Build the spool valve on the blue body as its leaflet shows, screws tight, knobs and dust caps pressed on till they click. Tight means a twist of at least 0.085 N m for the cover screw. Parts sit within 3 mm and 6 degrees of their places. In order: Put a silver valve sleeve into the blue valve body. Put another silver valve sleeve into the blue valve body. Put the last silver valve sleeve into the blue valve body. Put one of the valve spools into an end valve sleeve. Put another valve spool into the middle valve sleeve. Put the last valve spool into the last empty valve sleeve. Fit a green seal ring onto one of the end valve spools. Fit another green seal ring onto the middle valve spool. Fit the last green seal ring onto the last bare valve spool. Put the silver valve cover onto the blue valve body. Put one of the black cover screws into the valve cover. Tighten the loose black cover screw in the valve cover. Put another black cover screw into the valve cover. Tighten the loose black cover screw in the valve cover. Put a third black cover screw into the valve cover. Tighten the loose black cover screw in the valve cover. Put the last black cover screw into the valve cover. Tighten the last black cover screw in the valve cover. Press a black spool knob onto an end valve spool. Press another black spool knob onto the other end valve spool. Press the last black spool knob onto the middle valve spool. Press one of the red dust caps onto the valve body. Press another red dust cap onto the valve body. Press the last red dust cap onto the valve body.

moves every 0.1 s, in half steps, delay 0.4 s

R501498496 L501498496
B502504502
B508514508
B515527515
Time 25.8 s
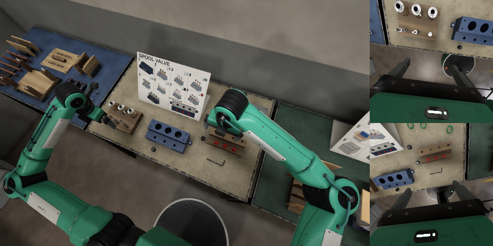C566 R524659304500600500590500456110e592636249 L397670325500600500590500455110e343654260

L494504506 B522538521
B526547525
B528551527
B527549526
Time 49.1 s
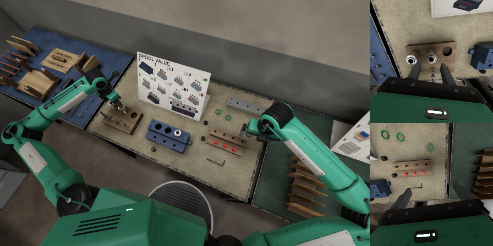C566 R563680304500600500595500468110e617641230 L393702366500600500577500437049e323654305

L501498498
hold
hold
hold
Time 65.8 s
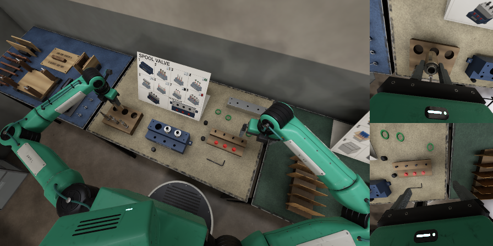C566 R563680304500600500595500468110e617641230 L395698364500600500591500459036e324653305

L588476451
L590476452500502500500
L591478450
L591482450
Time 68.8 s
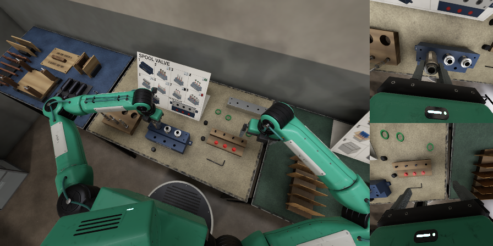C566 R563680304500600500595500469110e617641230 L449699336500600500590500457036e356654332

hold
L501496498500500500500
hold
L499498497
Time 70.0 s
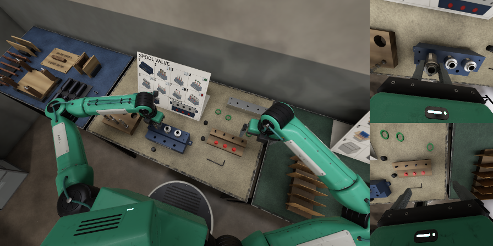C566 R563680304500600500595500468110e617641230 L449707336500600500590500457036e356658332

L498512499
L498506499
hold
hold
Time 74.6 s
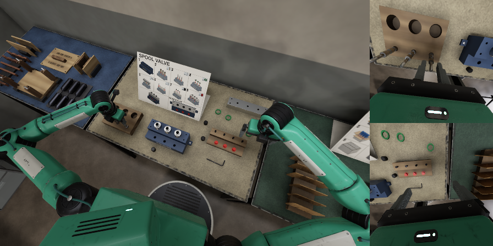C566 R563680304500600501595500469110e617641230 L401706341500600500591500459028e318655298

hold
hold
hold
L499496497
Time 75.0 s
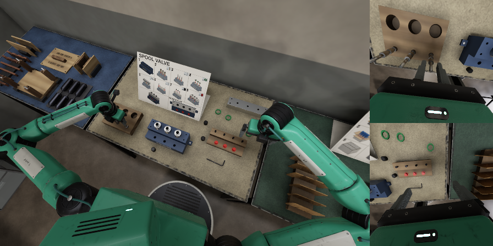C566 R563680304500600501595500469110e617641230 L401707341500600500591500459023e319655298

L499488497e499492502
L499476497e499486502
L501462498e499490502
L501456498
L501458498
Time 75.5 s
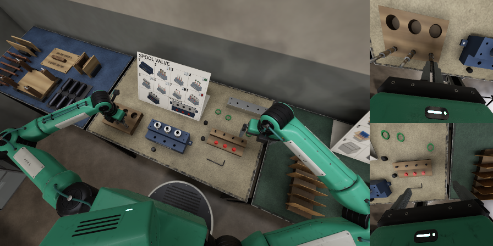C566 R563680304500600501595500469110e617641230 L401706341500600499591500459007e318654298

L499464497
L499476497
L499486497
hold
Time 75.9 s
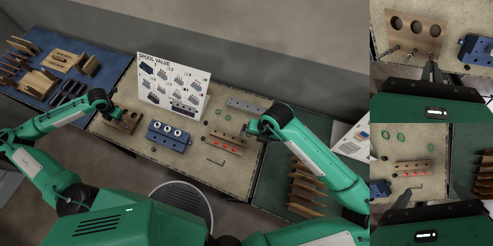C566 R563680304500600501595500469110e617641230 L401699341500600500591500459007e319652298

L501496498
hold
hold
hold
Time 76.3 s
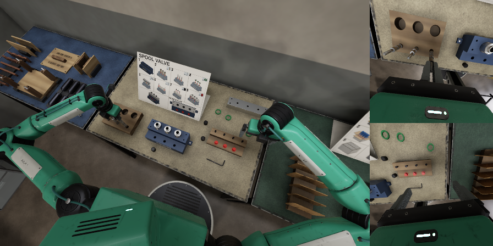C566 R563680304500600501595500469110e617641230 L400695341500600499591500459007e319652298

hold
L503498497
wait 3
L516492486
L536486472
L559478460
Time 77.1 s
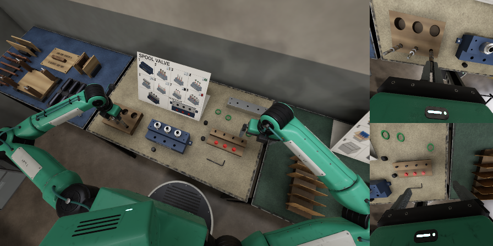C566 R563680304500600501595500469110e617641230 L401695341500600500591500459007e319652298

L575472453
L587470453
Re499500504 L594470458e571484575
L595468462501500498500
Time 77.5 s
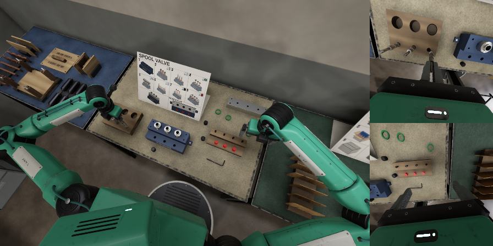C566 R562680304500600501595500469110e617641230 L406693337500600500591500459007e322651303

L595466466
L596466471
L598464476500500500500
L598462482
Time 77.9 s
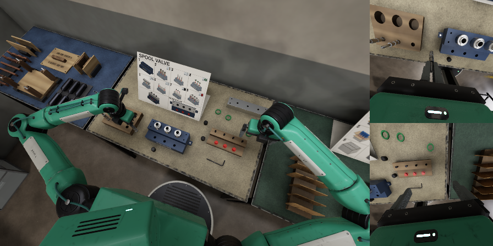C566 R563680304500600500595500469110e617641230 L425687328500600500591500459007e336648318

L598462487
L598464493e603466539
L596468499e604470531
L588474504e594480523
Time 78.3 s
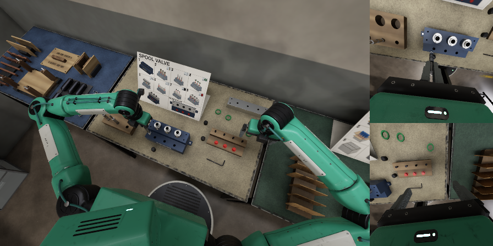C566 R563680304500600501595500469110e617641230 L446680323500600500591500459007e358644333

L575486506e575490517
L549506505
L526520505
L508522503
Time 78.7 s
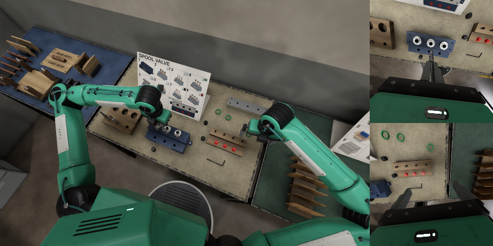C566 R563680304500600501595500469110e617640230 L467673322499600500591500459007e380638340

L500516500
L498510499
L498504499
hold
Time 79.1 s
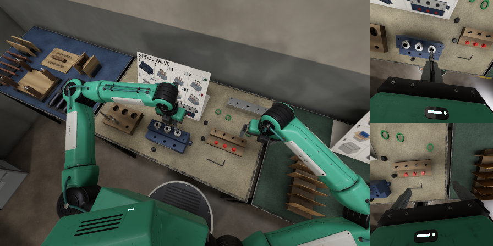C566 R563680304500600501595500469110e617640230 L477675324500600500591500459007e387639341

hold
hold
hold
L496498499
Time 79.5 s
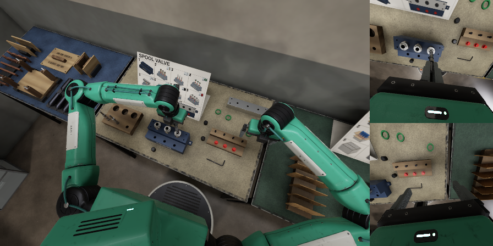C566 R563680304500600501595500469110e617640230 L477678324500600500591500459007e387640341

hold
L496498499
L496498499
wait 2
L497500497
L497504497
L497508497
L497510497
L496510499
L496508499
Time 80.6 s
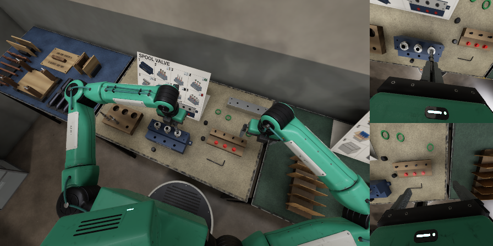C566 R563680304500600501595500469110e617641230 L476678324500600500591500459007e387640341

L496506499
L497506497
hold
hold
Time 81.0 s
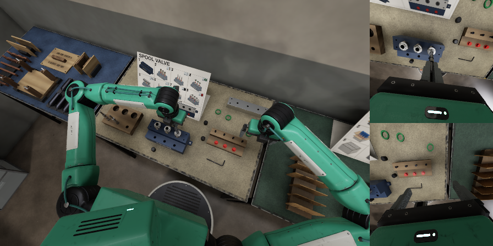C566 R563680304500600501595500469110e617641230 L476680324500600500591500459007e386641341

hold
L498508499
L498520499
L496530499
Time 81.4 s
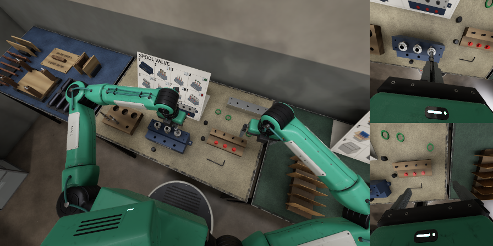C566 R563680304500600501595500469110e617641230 L476682324500600500591500459007e386642341

L496534499
L496538499
L498540499
L498540499
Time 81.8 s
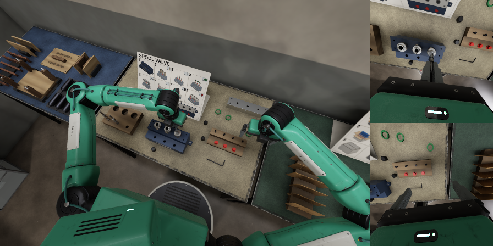C566 R563680304500600501595500469110e617641230 L476686324500600500591500459007e386644342

L496540499
L496542499
L496540499
L498532499e500514500
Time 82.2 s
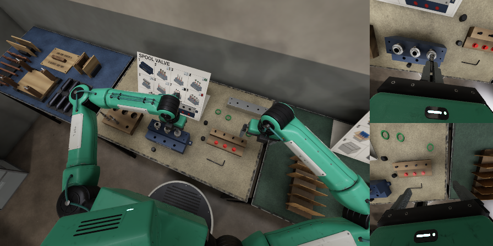C566 R563680304500600501595500469110e617641230 L476695324500600500591500459007e385649342

L499522497e502506501
L499512497
L496506499
hold
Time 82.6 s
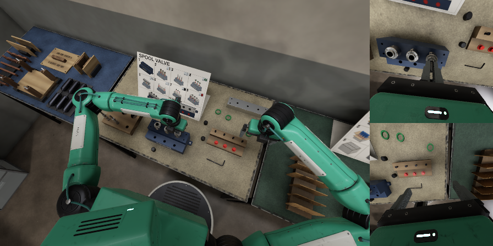C566 R563680304500600501595500469110e617640230 L476703324500600500591500459007e385654342

hold
hold
L498502499500500500515
hold
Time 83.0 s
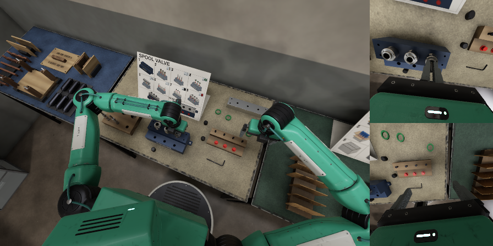C566 R563680304500600501595500469110e617641230 L476705324500600500591500459007e385654342

hold
hold
L499494497
L497476497
L497456497500500500506
